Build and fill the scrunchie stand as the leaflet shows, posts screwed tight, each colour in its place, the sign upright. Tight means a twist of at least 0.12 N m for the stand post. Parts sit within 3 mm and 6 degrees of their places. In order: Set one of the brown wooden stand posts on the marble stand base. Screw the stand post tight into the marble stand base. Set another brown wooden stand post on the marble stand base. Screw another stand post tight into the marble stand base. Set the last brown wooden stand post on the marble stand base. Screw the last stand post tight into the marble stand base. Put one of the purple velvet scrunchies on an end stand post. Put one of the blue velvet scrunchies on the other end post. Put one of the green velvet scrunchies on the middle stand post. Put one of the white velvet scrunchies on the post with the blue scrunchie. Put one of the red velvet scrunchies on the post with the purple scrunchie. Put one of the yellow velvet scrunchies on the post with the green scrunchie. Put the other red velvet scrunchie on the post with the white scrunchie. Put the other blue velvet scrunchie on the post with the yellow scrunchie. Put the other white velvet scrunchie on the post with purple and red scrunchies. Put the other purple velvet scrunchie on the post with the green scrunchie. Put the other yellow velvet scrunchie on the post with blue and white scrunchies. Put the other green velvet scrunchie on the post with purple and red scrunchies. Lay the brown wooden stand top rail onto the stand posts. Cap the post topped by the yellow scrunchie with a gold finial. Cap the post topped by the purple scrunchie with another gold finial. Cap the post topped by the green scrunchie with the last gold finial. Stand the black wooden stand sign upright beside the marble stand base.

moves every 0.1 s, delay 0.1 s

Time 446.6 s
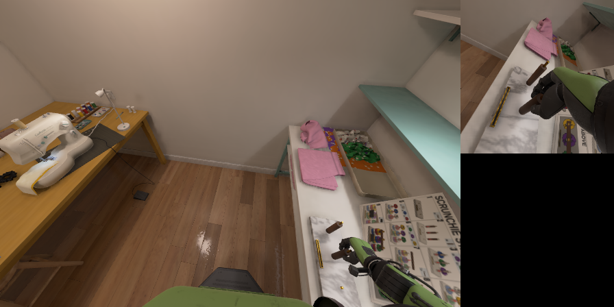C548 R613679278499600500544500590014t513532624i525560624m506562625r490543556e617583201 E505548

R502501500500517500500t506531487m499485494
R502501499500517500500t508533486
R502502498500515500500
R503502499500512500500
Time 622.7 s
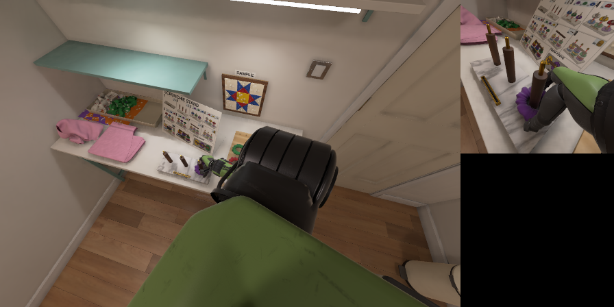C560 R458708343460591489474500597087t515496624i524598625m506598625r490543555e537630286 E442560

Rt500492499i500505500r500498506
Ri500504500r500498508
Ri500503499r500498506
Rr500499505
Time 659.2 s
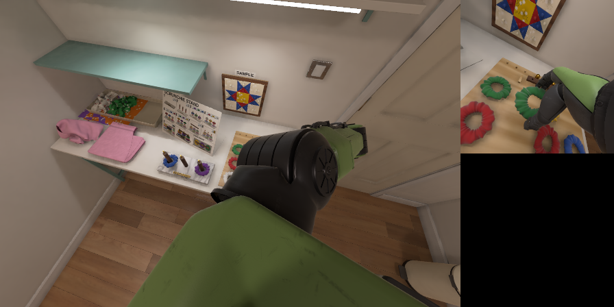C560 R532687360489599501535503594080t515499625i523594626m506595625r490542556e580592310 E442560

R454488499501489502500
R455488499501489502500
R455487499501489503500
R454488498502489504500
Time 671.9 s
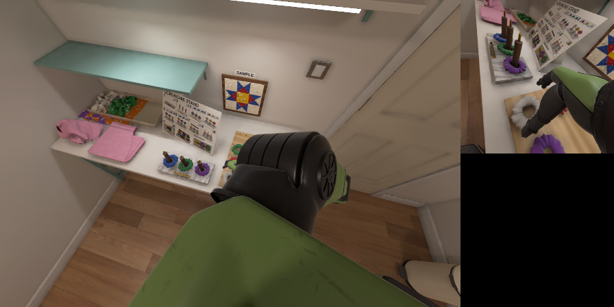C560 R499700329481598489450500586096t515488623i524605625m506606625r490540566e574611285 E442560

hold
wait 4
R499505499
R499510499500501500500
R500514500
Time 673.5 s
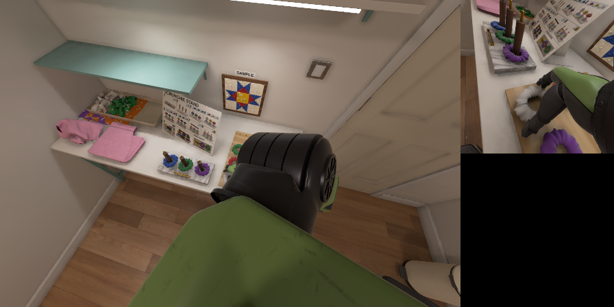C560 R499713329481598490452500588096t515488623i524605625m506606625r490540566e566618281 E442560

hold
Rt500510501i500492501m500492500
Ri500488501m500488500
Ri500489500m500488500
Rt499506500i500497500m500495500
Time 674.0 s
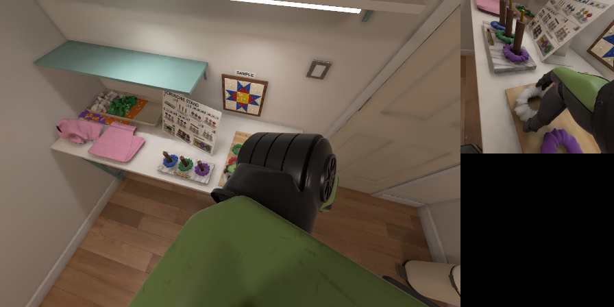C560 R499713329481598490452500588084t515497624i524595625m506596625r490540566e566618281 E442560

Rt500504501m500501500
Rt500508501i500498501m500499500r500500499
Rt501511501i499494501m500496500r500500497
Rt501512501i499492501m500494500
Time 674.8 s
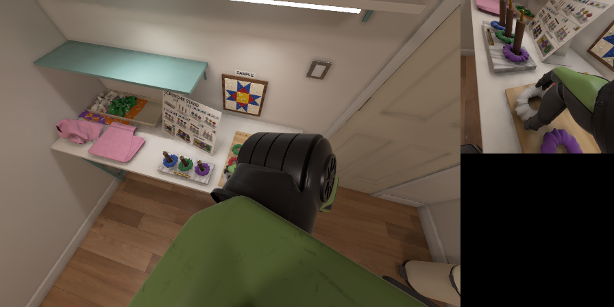C560 R499713329481598490452500588080t515500624i524595626m506594626r490540561e566618281 E442560

hold
R500497500r500501497
R500493500
R499486501
R499479501500499500500r500501498
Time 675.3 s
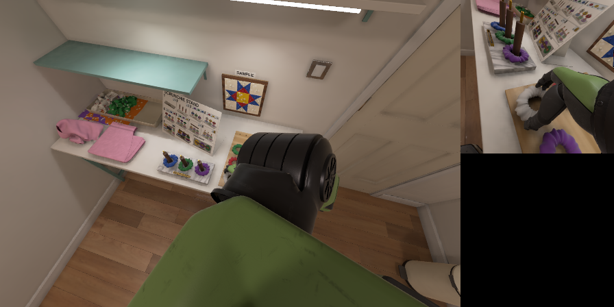C560 R499711329481598490452500588080t515500625i524595626m506594626r490541558e568617281 E442560

R497474500500498499500
R495473500501498498500
R490472501501498499500
R484469503502498500500
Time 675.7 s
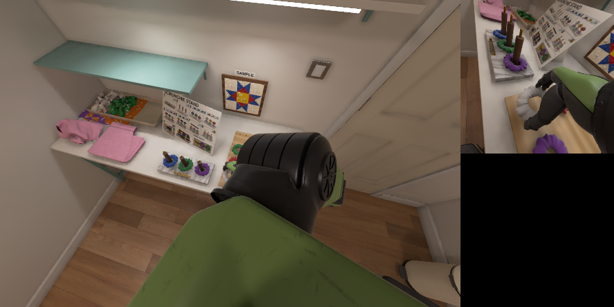C560 R498700330483598490450500586080t515500625i524595626m506594626r490542556e573612285 E442560

R478467504502499500500
R472465506502500501500
R468466508503500502500
R465467510503501503500
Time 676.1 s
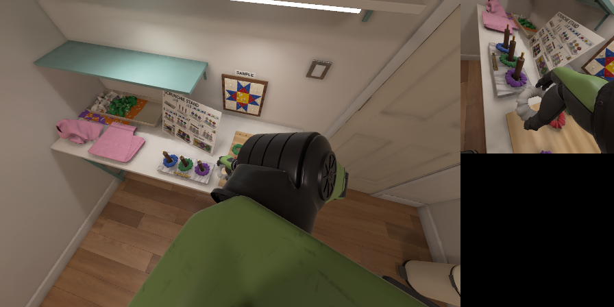C560 R488686332482598493449497586080t515500625i524595626m506594626r490542556e572611289 E442560

R463469512503502503500
R462473513503503504500
R460477514502504504500
R458480515501505504500
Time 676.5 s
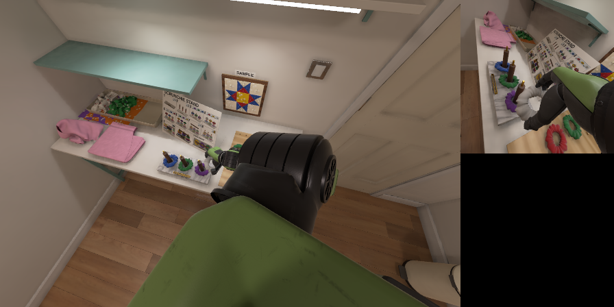C560 R472673337477597498452490587080t515500625i524595626m506594626r490542556e562618291 E442560

R456484515500505503500
R455489516499504503500
R455492516499503503500
R455495515498502503500
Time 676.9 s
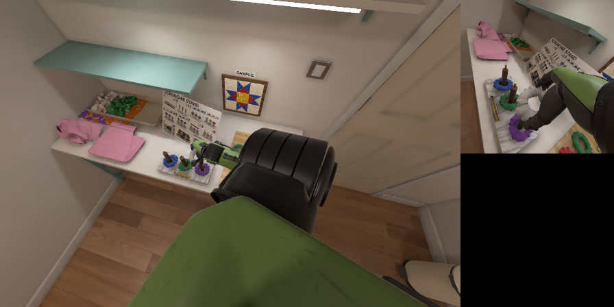C560 R453667344472596500459489590080t515500625i524595626m506594626r490542556e542628292 E442560

R454497515498502502500
R453498514497501502500
R452500514497500501500
R452503515497499500500
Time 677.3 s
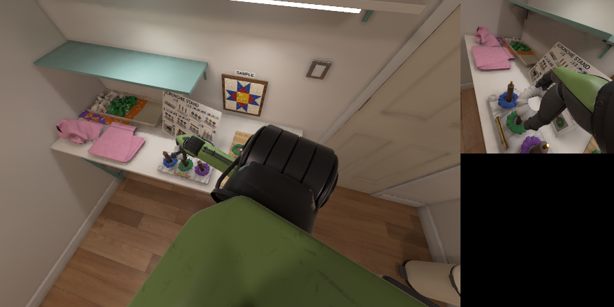C560 R433666350469595496461491592080t515500625i524595626m506594626r490542556e520631294 E442560

R454505515497499500500
R459507513497499500500t502512501r500501500
R465508510497499499500
R472508508497499499500
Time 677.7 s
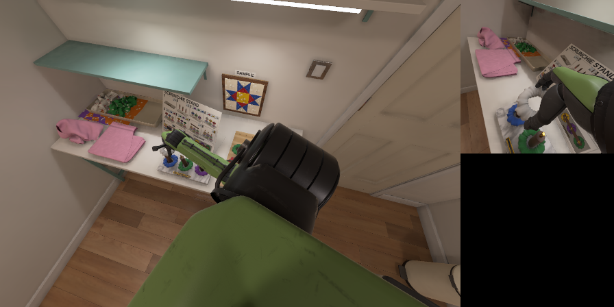C560 R414669355470595491459496591080t516500625i524595626m506594626r490543556e500627298 E442560

R479508506498499499500
R486507503499499499500
R493505502499499499500t499512501
R498502501
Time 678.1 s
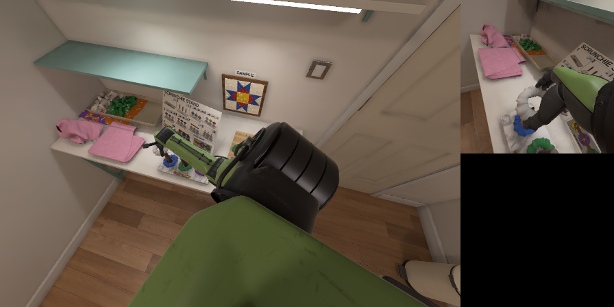C560 R406672357472595488458499591080t516500625i524595626m506594626r490543556e492624300 E442560

R500501500500500500500
hold
hold
hold
R502504501
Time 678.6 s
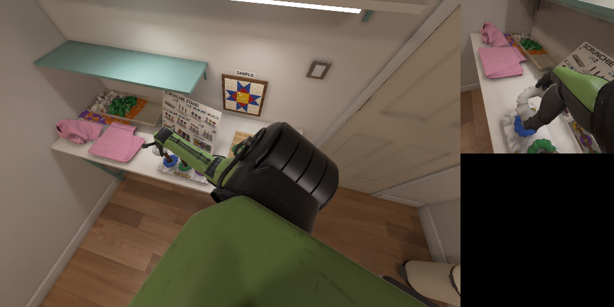C560 R405673357473595487458500591080t515500625i524595626m506594626r490543556e491624300 E442560

R503509501
R503516501
R501521500
R500524500500499500500
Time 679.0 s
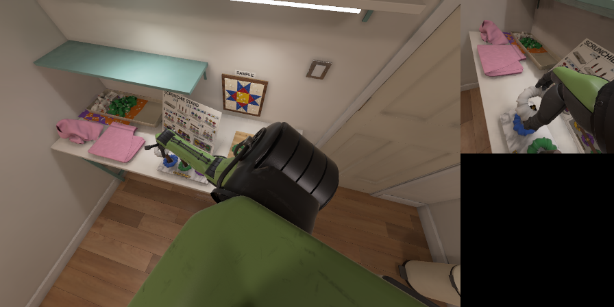C560 R406679357473595487458500591080t515500625i524595626m506594626r490543556e491624300 E442560

R500525499
R499525499500499500500
R498525499
R498525500500499500500
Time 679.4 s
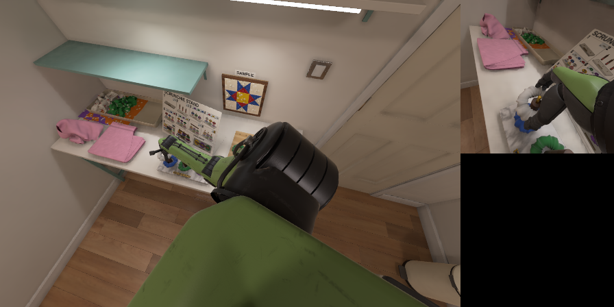C560 R406690357473595487456500590080t515500625i524595626m506594626r490543556e488622301 E442560

R499524500
R500519501
R500513501
R500507501
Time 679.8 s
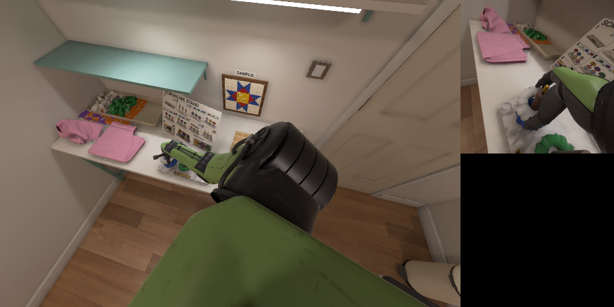C560 R405698357473595487455500590079t515500625i524595626m506594626r490543556e482618304 E442560

hold
hold
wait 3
R501500500
hold
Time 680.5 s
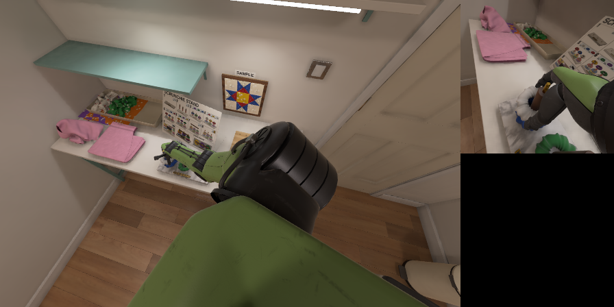C560 R405699357473595487455500590079t515500625i524595626m506594626r490543556e482618304 E442560

hold
Rt502512501
hold
Rt501509501i499494501m501497500
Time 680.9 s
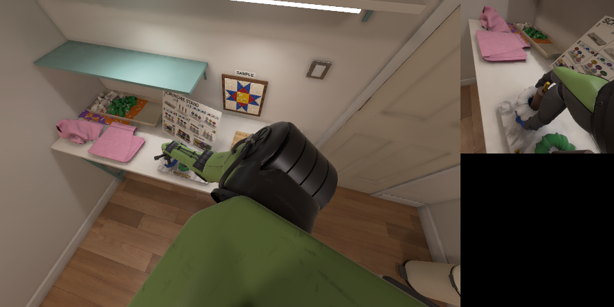C560 R406699357473595487455500590080t516500625i524595626m506594626r490543556e482618304 E442560

Rt499503500i500498500m500499500
Rt499499500i500501500m500501500
Rt499498500i500502500m500502500
Rt500497500i500504500m500504500
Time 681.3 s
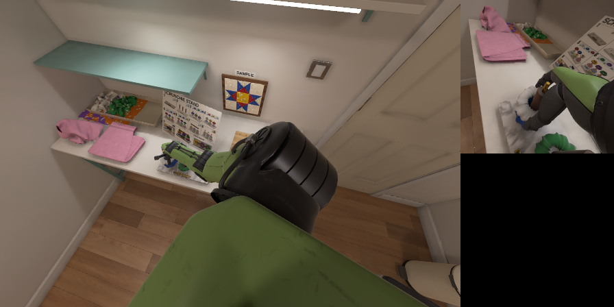C560 R406699357473595487455500590083t515498624i524596626m506595626r490543556e482618304 E442560

Rt500496500i500504500m500505500
Rt500491499i500507499m500510500r500498504
Ri500506499r500499505
Rr500499505
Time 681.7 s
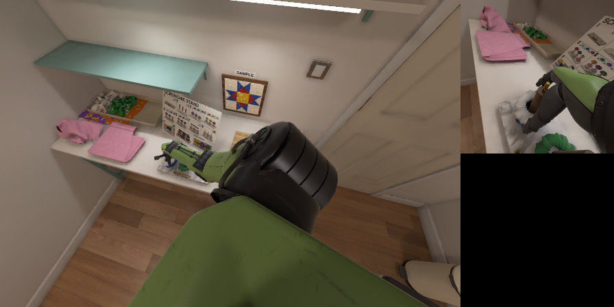C560 R406699357473595487455500590096t515490624i524604625m506604626r490542559e482618304 E442560

Rr500499506
Rt500499500i500501500
Rr500499504
hold
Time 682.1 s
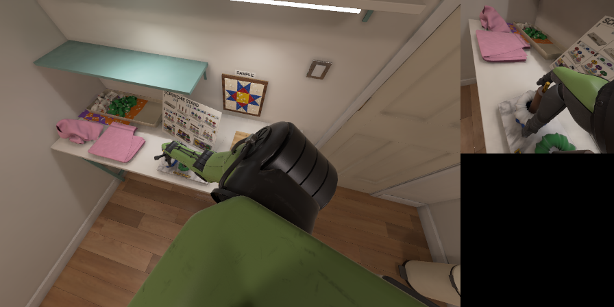C560 R406699357473595487455500590096t515488623i524605625m506606626r490540565e482618304 E442560

hold
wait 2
R500495500
R501490500
R502487499501501503500
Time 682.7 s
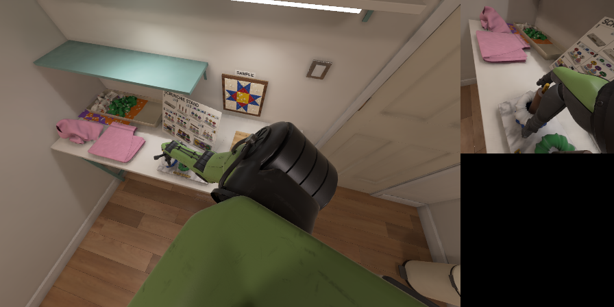C560 R406697357473595487456500590096t515488623i524605625m506606626r490540566e484619303 E442560

R502486499502502506500
R504485499503503509500
R507483498503503511500
R514483496503504513500
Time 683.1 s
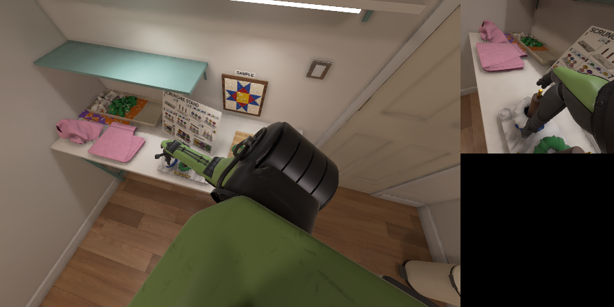C560 R407690357462592492460491591096t515488623i524605625m506606626r490540566e493625299 E442560

R519482494503505514500
R527484491502505515500
R533484489501504515500
R540487487500504514500
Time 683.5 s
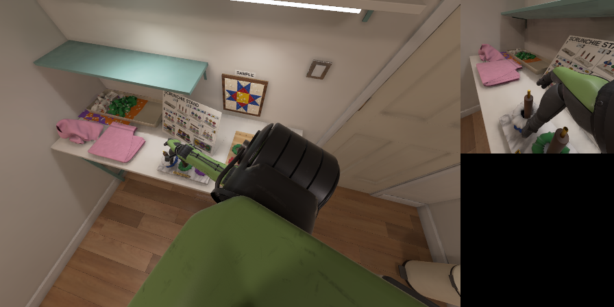C560 R418683354443582497469481593096t515488623i524605625m506606626r490540566e512631292 E442560

R544489486499503513500
R547494485499501511500
R548498486499500509500
R550502488499498506500
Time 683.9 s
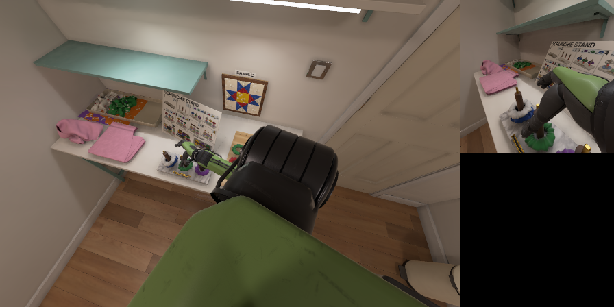C560 R437679349431572498474478594096t515488623i524605625m506606626r490540566e535630288 E442560

R550505489499497504500
R550507490500496502500
R549508492501494501500
R548510494502494500500
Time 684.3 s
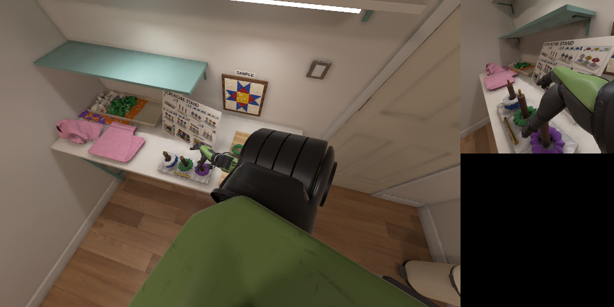C560 R458681344428569494469477592096t515488623i524605625m506606626r490540566e554623289 E442560

R548512495502493498500
R548512497502493497500
R548512498502493496500
R547511499502493495500
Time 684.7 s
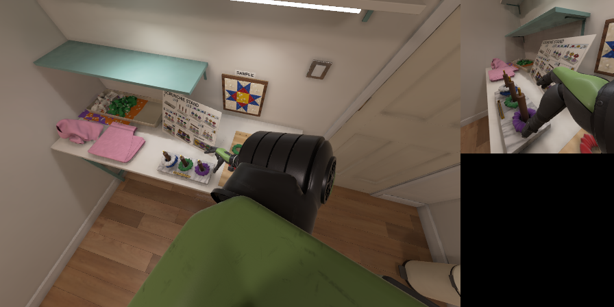C560 R478686343432572489459475588096t515488623i524605625m506606626r490540566e567615292 E442560

R546510499503493494500
R546509498503493493500
R546508498502494492500
R547508498502494491500
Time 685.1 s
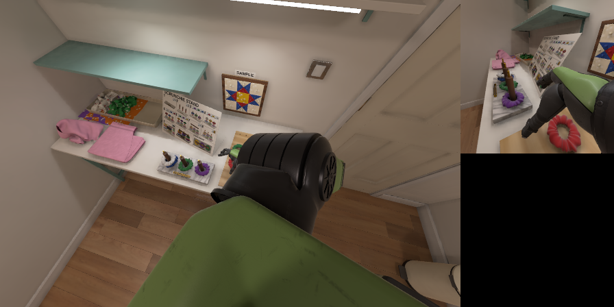C560 R498691342441579485448477582096t515488623i524605625m506606626r490540566e575607296 E442560

R547509498502494491500
R547508498502495490500
R547507499501495490500
R548506499501495490500
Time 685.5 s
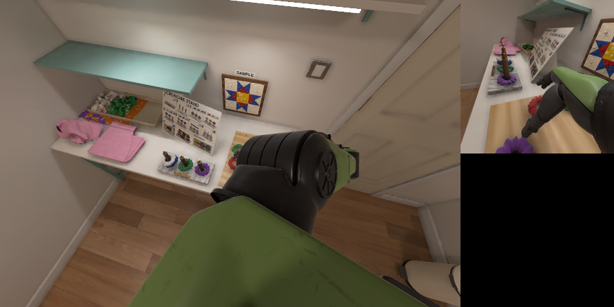C560 R519694341454587483439483577096t515488623i524605625m506606626r490540566e580599299 E442560

R549506499501496489500
R548506499502496488500
R546505500502496489500
R542504500502497490500
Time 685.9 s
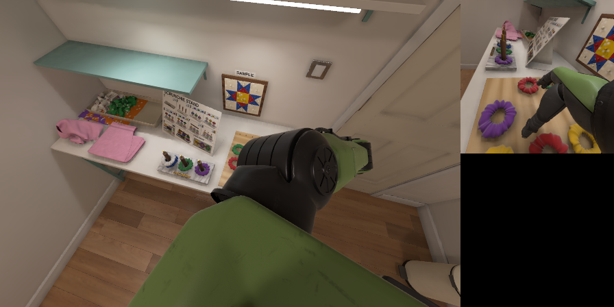C560 R540697341469594483432491573096t515488623i524605625m506606626r490540566e584593301 E442560

R537503500501498490500
R532503498501498491500
R526503498501498493500
R519502498501499496500
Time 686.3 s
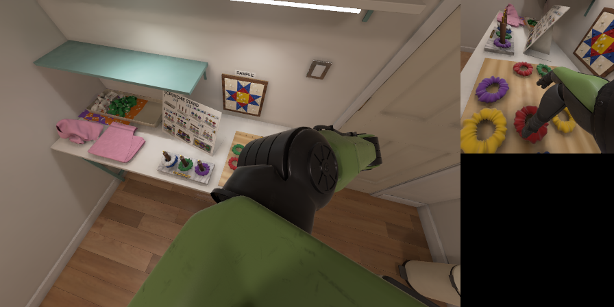C560 R554699341482597484429498571096t515488623i524605625m506606626r490540566e586590301 E442560

R513501499501499497500
R506500499
hold
R500500500
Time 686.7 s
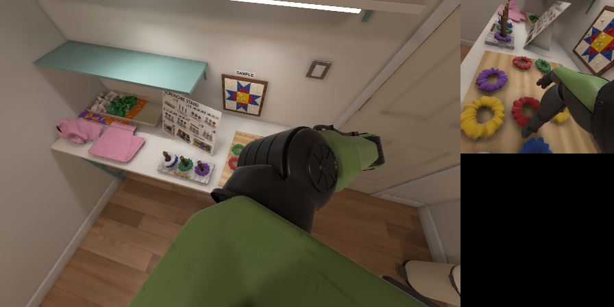C560 R558699341485598485429500570096t515488623i524605625m506606626r490540566e586589301 E442560

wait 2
R500502500500502500500
R500505500500504500500
R500509499500506500500
R499513499500507500500
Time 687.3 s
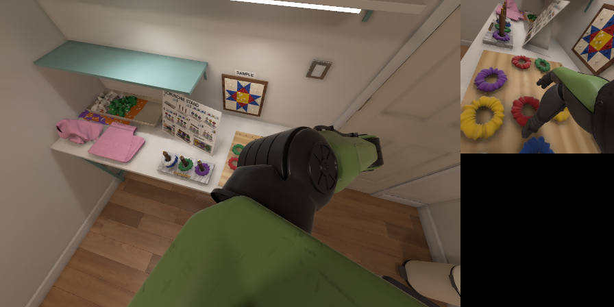C560 R558701341484598485431500573096t515488623i524605625m506606626r490540566e586591299 E442560

R499516499500509500500
R499518500500510500500
R500518500500509499500
R500517500500508499500
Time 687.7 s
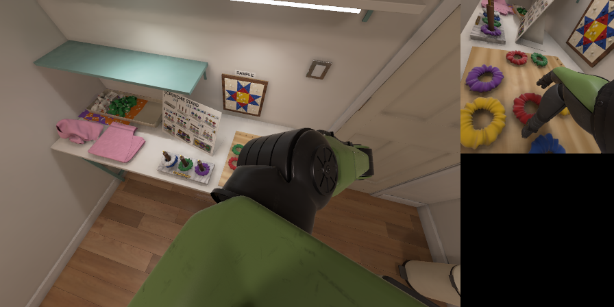C560 R558707341482598488442500581096t515488623i524605625m506606626r490540566e582599295 E442560

R500513500500506500500
R500509500500504500500
R500505500500502500500
R500502500500501500500
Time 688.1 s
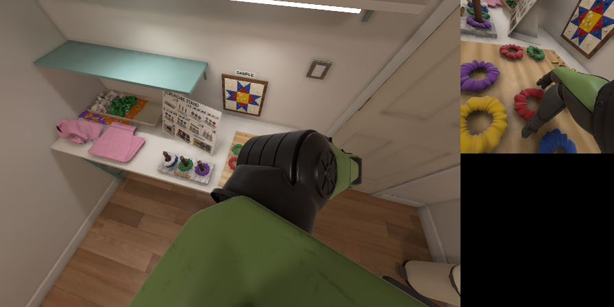C560 R558712341481598489448500586096t515488623i524605625m506606626r490540566e579603294 E442560

hold
hold
Rt500508502i500491501m500492500
Rt500512502i500488501m500489500
Rt500511501i500489500m500489500
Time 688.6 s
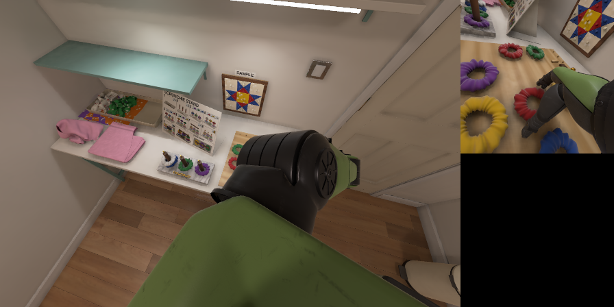C560 R558713341481598489449500586094t515491624i524600626m506602626r490540566e579603294 E442560

Rt500504500i500498500m500496500
Rt500498500i500501500
Rt500503501i499498501m500499500
Rt500508502i499495501m500496500r500500497
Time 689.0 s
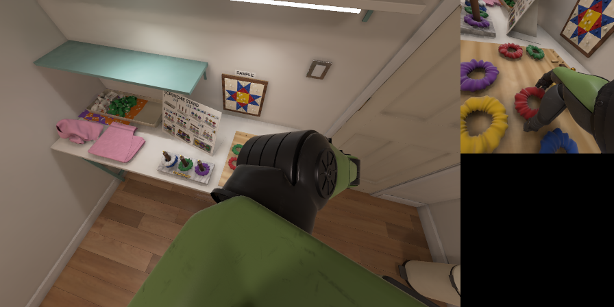C560 R558713341481598489449500586085t515496625i524596626m506595626r490540566e579603294 E442560

Rt500512502i499493501m500495500
Rt500511501r500500497
Rr500500497
hold
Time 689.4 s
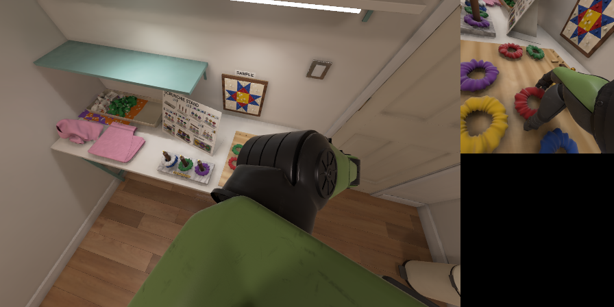C560 R558713341481598489449500586081t515498625i524595626m506594626r490540562e579603294 E442560

Rr500500497
Rr500501497
hold
Rr500501497
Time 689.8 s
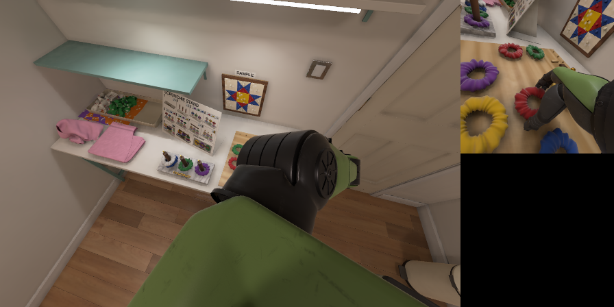C560 R558713341481598489449500586081t515498625i524595626m506594626r490541558e579603294 E442560

R499500499
hold
Ri500494500r500501499
hold
hold
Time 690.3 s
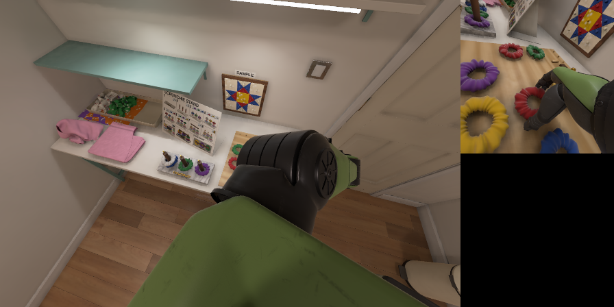C560 R558713340481598489449500586081t515498625i524594626m506594626r490542556e579603294 E442560

R500496500500498500500
R500492500500496500500
R500487500500494500500
R499484500500492500500
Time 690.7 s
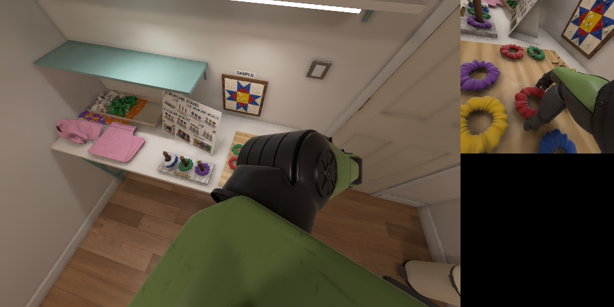C560 R558711340482598489446500584081t515498625i524594625m506594626r490543556e581600295 E442560

R499483500499492499500
R497485500499493498500
R493488500499495497500
R487489500499497497500
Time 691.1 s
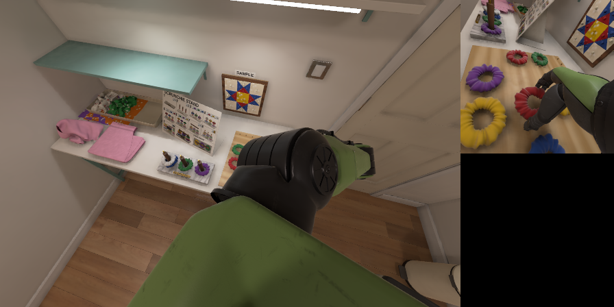C560 R557704340485598486437502578081t515498625i524594625m506594626r490543556e585593298 E442560

R479490500499498498500
R472490500499498499500
R464489501500498501500
R459488501
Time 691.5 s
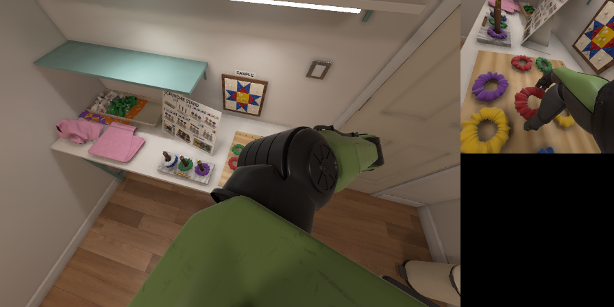C560 R547700340488598484434505575081t515498625i524594625m506594626r490543556e586588302 E442560

R455487501501499502500
R453486501
R453485501502501502500
R453484501502502502500
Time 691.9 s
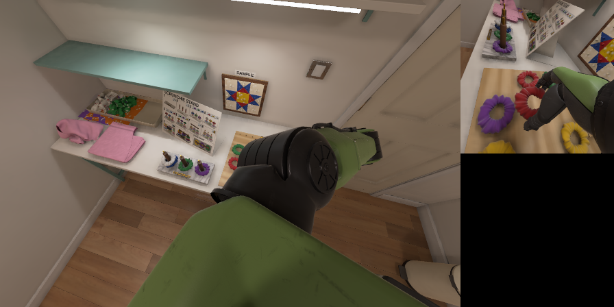C560 R528694341486598485434502575081t515498625i524594625m506594626r490543556e585588305 E442560

R453483500502503502500
R454482500503504503500
R455481501503505503500
R455480501503506503500
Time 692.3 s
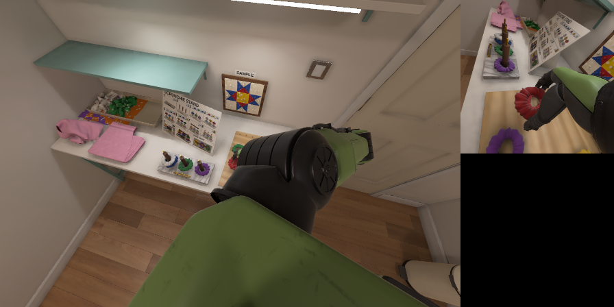C560 R509687341482598490438497578081t515498625i524594625m506594626r490543556e582593305 E442560

R455479501502508504500
R456479501501509505500
R456479500500510506500
R456480500500510506500
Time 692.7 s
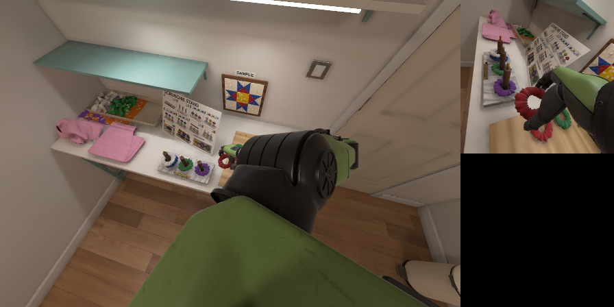C560 R490678342476597494448492585081t515498625i524594625m506594626r490543556e576602302 E442560

R456483501499511506500
R458487502497512506500
R461492503496512505500
R466497503495510503500
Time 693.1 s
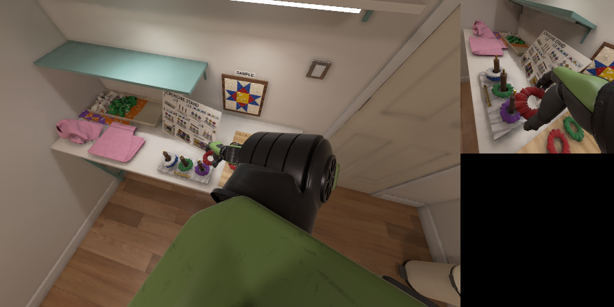C560 R471671343467594497464491593081t515498625i524594625m506594626r490543556e563617295 E442560

R471501502495509501500
R476504502495508500500
R484505501496505499500
R490504500497503499500
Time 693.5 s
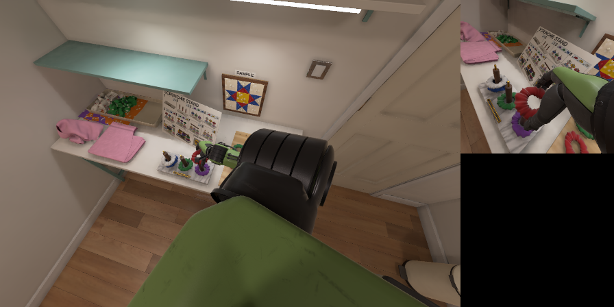C560 R459672343465593494476497597081t515498625i524594625m506594626r490543556e550625291 E442560

R496502500498502499500
hold
R500500500
hold
